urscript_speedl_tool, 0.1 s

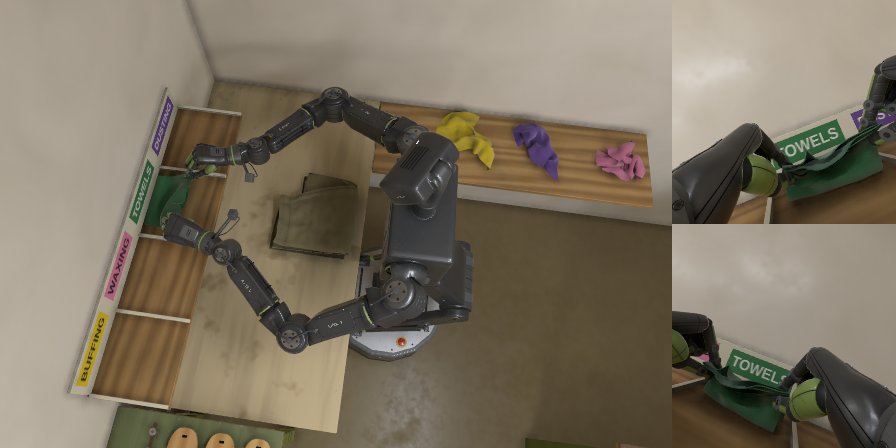R -433 1319 662, -74 60 -30, -65 -76 9, 0, tips 15 34 126, 17 50 125, 7 45 62, -10 43 56, -22 42 51. L -476 1331 533, -62 61 49, 66 75 -9, 0, tips 13 -35 126, 18 -50 125, 6 -45 63, -10 -43 56, -22 -42 51. Base. Camera 2457, 1 93 36, 100 -1 0

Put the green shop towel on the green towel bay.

speedl(in_tool([-0.001, -0.087, 0.004, -0.14, 0.04, 0.00]), a=5) # right
rq_move(255) # right
set_thumb([0.000, 0.000, 0.000]) # right
set_index([0.000, 0.000, 0.000]) # right
set_middle([0.000, 0.000, 0.000]) # right
set_ring([0.000, 0.000, 0.000]) # right
set_little([0.000, 0.000, 0.000]) # right
speedl(in_tool([-0.006, 0.069, 0.007, 0.05, -0.01, 0.03]), a=5) # left
rq_move(255) # left
set_thumb([0.000, 0.000, 0.000]) # left
set_index([0.000, 0.000, 0.000]) # left
set_middle([0.000, 0.000, 0.000]) # left
set_ring([0.000, 0.000, 0.000]) # left
set_little([0.000, 0.000, 0.000]) # left
set_base([0.000, 0.000, 0.00])
